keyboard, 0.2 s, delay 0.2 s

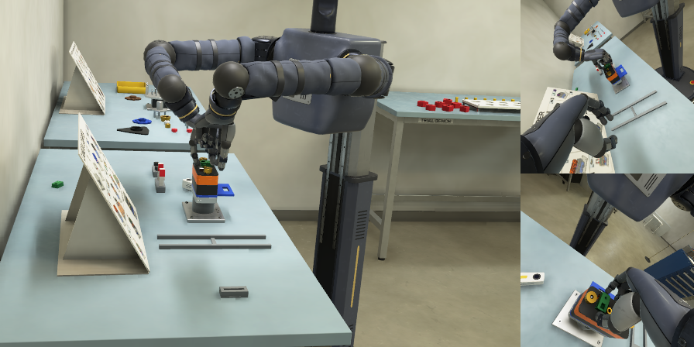R -105 496 1894, 0 100 2, 98 0 20, 24, tips 15 20 124, 15 74 126, 6 44 72, -10 40 64, -21 39 58. L -59 403 1537, 0 100 0, 30 0 -96, 26, tips 14 -26 124, 24 -67 125, 6 -67 125, -10 -40 66, -22 -39 60. Base. Camera 1490, 2 27 96, 100 -8 0

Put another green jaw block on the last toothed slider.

R> a6 r15 w2 e1 z5
